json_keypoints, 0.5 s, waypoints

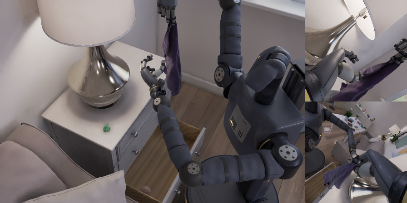R 291 -412 1220, 4 8 -100, 42 90 9, 0, tips 19 50 120, 28 57 126, 5 40 120, -10 42 56, -22 42 51. L 371 -344 1078, -63 -77 10, -77 63 -6, 42, tips 15 -18 125, 23 -75 126, 6 -76 125, -10 -40 66, -22 -39 59. Camera 692 661 2007, -19 -63 -75, -96 28 1
{"right": {"points": [287.2, -421.3, 1339.6, 287.2, -420.8, 1219.2, 295.7, -402.7, 1221.0], "thumb": [18.7, 50.5, 120.4], "index": [28.1, 56.9, 126.3], "middle": [5.3, 40.3, 119.7], "ring": [-10.0, 42.5, 56.2], "little": [-21.8, 41.6, 51.1]}, "left": {"points": [446.7, -252.3, 1065.8, 346.6, -324.5, 1076.4, 394.5, -363.7, 1080.3], "thumb": [15.2, -18.4, 124.5], "index": [23.4, -75.2, 125.7], "middle": [6.3, -75.7, 125.2], "ring": [-9.8, -39.9, 66.3], "little": [-21.6, -39.5, 59.2]}}

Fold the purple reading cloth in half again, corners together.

{"right": {"points": [279.0, -409.8, 1334.8, 284.8, -416.6, 1214.7, 291.2, -397.7, 1215.6], "thumb": [19.9, 71.4, 108.6], "index": [20.1, 36.4, 117.3], "middle": [4.3, 35.7, 116.4], "ring": [-10.0, 42.5, 56.0], "little": [-21.4, 41.6, 51.1]}, "left": {"points": [447.3, -243.6, 1032.0, 347.2, -316.1, 1040.9, 395.0, -355.2, 1044.9], "thumb": [15.2, -17.9, 124.6], "index": [23.4, -75.1, 125.7], "middle": [6.4, -75.9, 125.3], "ring": [-9.9, -39.9, 65.5], "little": [-21.4, -39.4, 59.0]}}
